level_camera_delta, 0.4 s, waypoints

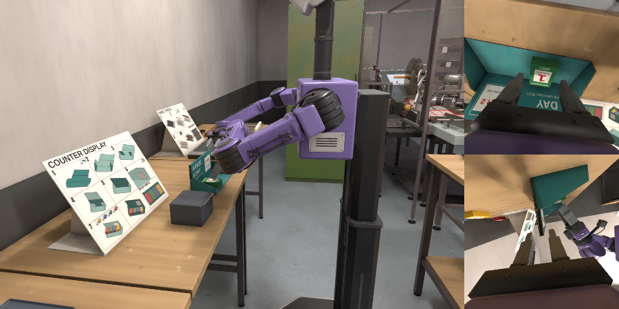R -108 371 1456, -25 31 -92, 96 0 -26, 30. L -79 433 1262, -45 88 12, -26 0 -97, 70. Base. Camera 1374, -1 27 96, 100 3 0

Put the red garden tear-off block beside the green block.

R501468505500499500504 L507447485499497499500 B500500500
